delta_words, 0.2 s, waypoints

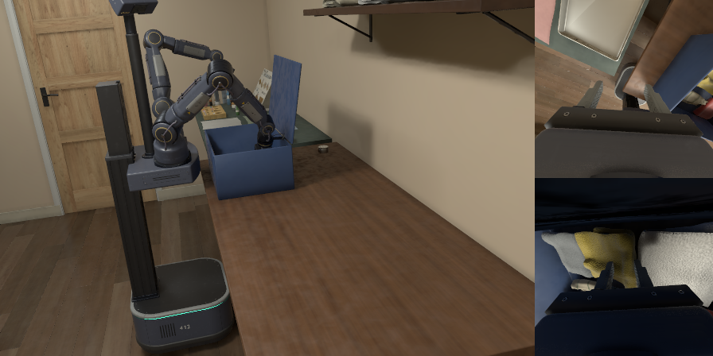R -63 647 2018, -9 91 41, 20 42 -88, 36. L -277 424 2471, 0 100 0, 54 0 -84, 75. Base. Camera 711, -3 33 94, 100 8 0

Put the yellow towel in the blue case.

R up 22 near 8 tipnear 1 open 1 L right 0 tipaway 0 B500500500
